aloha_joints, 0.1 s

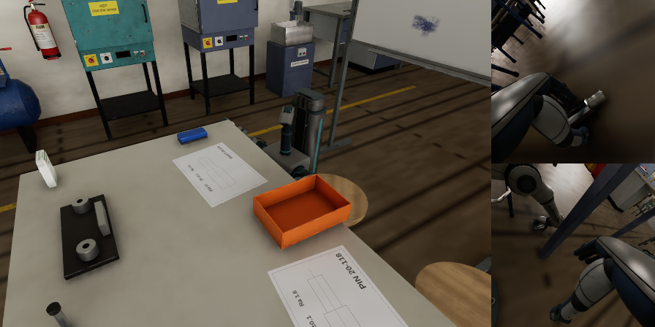R joints 139 69 88 137 85 91 -167, 342 -92 448, 0 0 -100, 83 56 0, 93, tips 15 -10 122, 21 103 119, 4 105 123, -13 105 119, -28 102 98. L joints 94 2 0 48 -21 -73 146, 613 334 18, -1 -2 -100, 23 -97 2, 52, tips 15 -14 122, 21 -81 123, 4 -81 122, -13 -82 119, -28 -83 106. Torso joints 78. Camera 1102 1032 1492, -48 -65 -59, -80 60 -2
[1.648, 0.040, -0.005, 0.840, -0.359, -1.267, 2.540, 0.56, 0.015, -0.014, 0.122, 0.021, -0.081, 0.123, 0.004, -0.081, 0.122, -0.013, -0.082, 0.119, -0.028, -0.083, 0.106, 2.426, 1.198, 1.539, 2.392, 1.476, 1.595, -2.910, 1.00, 0.015, -0.010, 0.122, 0.021, 0.103, 0.119, 0.004, 0.105, 0.123, -0.013, 0.105, 0.119, -0.028, 0.102, 0.098, 0.078]

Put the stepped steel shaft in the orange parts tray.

[1.635, 0.039, -0.006, 0.827, -0.358, -1.265, 2.540, 0.56, 0.015, -0.014, 0.122, 0.021, -0.081, 0.123, 0.004, -0.081, 0.122, -0.013, -0.082, 0.119, -0.028, -0.083, 0.106, 2.426, 1.198, 1.539, 2.392, 1.476, 1.594, -2.910, 1.00, 0.015, -0.010, 0.122, 0.021, 0.103, 0.119, 0.004, 0.105, 0.123, -0.013, 0.105, 0.119, -0.028, 0.101, 0.098, 0.078]
